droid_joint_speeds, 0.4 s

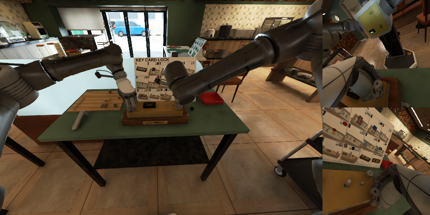R joints 116 52 -108 128 78 -84 136, 592 -132 96, 0 0 -100, 78 -63 0, 25, tips 15 30 134, 26 71 135, 7 70 135, -11 43 71. L joints 89 51 -70 87 136 -94 -85, 594 139 96, 0 0 -100, 80 60 0, 23, tips 15 -31 134, 25 -69 136, 7 -70 135, -11 -44 71. Torso joints 531. Base. Camera 142 -5 443, 79 -4 -62, -6 -100 0

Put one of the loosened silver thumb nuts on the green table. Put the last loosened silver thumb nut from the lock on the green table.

[-0.01, 0.03, 0.00, 0.02, -0.05, 0.04, -0.08, 0.81, -0.001, -0.002, 0.000, 0.000, -0.013, 0.000, 0.000, -0.004, 0.000, 0.000, 0.000, 0.000, -0.01, 0.03, 0.00, 0.02, 0.00, 0.06, 0.08, 0.96, 0.000, -0.002, 0.000, 0.000, 0.005, -0.002, 0.000, 0.012, 0.000, 0.000, 0.000, 0.000, 0.000, 0.000, 0.000, 0.000]
